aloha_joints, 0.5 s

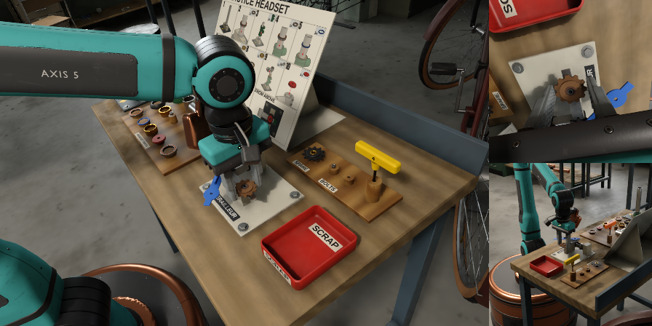R joints -2 -16 125 0 71 -109, 477 17 868, 0 0 -100, -94 -35 0, 45. Camera 444 -429 1291, 7 77 -64, 96 -22 -15
[-0.038, -0.279, 2.174, 0.004, 1.242, -1.894, 0.41]

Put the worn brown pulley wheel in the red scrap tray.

[0.036, -0.259, 2.103, -0.002, 1.292, -2.038, 0.32]
